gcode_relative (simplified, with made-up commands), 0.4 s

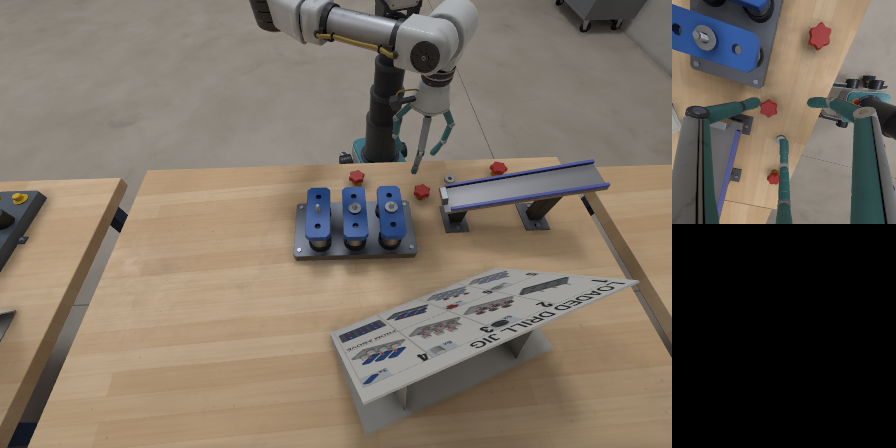R 580 -171 129, 0 0 -100, -89 46 -1, 81, tips 0 -47 199, 41 24 200, -41 24 199. Base. Camera 1067 -494 679, -53 12 -84, 26 96 -3

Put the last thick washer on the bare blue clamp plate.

G91 G1 X5.0 Y85.5 Z-42.7 A0.0 B0.0 C0.0 S81.4
